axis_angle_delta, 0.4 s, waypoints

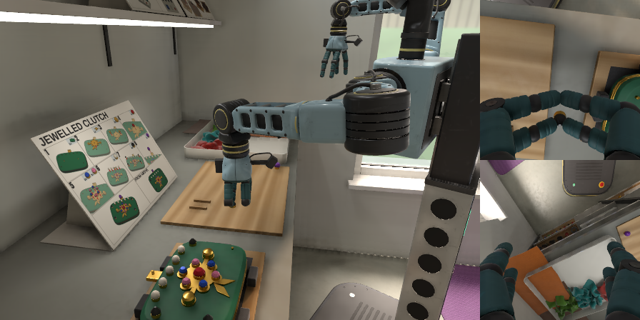R 365 -248 327, 0 0 -100, 0 100 0, 112, tips 19 -66 131, 19 66 131, -19 66 131, -19 -66 131. L 266 456 86, -5 -4 -100, -56 83 -1, 0, tips 19 6 108, 19 -6 108, -19 -11 110, -19 11 110. Base. Camera -167 1001 476, 58 -73 -36, -78 -62 0

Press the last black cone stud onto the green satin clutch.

right position: 0.0 0.0 0.0
left position: -4.9 6.0 0.6; rotation: 0.02 -0.02 1.00 12.7; thumb: 0.0 -0.2 -0.1; index: 0.0 0.3 -0.2; middle: 0.0 0.6 -0.3; ring: 0.0 -0.6 -0.3
base: 0.0 0.0 0.0
